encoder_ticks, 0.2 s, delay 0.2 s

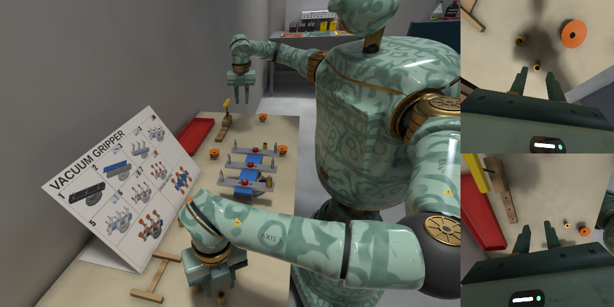R joints 96 82 -70 129 -127 129 109, 358 -360 180, 1 -1 -100, -95 31 -1, 28. L joints 95 50 -89 84 120 -104 -14, 557 326 67, 1 -2 -100, -99 -16 0, 38. Torso joints 285. Base. Camera 545 597 566, -10 -83 -55, -98 17 -7
3140,2985,1253,3521,603,3521,3293,28,3124,2623,1033,3004,3415,869,1883,38,285,0,0,2048

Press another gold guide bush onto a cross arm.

3140,2985,1253,3522,603,3521,3293,28,3062,2610,1034,2986,3349,931,1853,38,285,0,0,2048
